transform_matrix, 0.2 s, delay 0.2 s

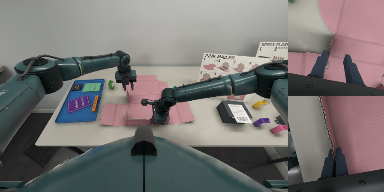R 390 -46 48, -1 26 -97, 100 4 0, 3. L 583 93 104, 5 -4 -100, 3 -100 4, 34. Base. Head 0 50. Camera 105 0 597, 64 0 -77, 0 -100 0
right matrix: -0.038 0.999 -0.005 0.390 0.966 0.038 0.257 -0.046 0.257 0.005 -0.966 0.048; gripper: 0.003
left matrix: 0.998 0.034 0.053 0.583 0.037 -0.998 -0.042 0.093 0.051 0.044 -0.998 0.104; gripper: 0.034
base: 0.000 0.000 0.000
head: 0.000 0.872

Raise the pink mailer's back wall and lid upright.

right matrix: -0.035 0.999 -0.008 0.390 0.966 0.036 0.255 -0.047 0.255 0.001 -0.967 0.042; gripper: 0.000
left matrix: 0.994 0.038 0.100 0.597 0.038 -0.999 0.002 0.102 0.100 0.002 -0.995 0.057
head: 0.002 0.872
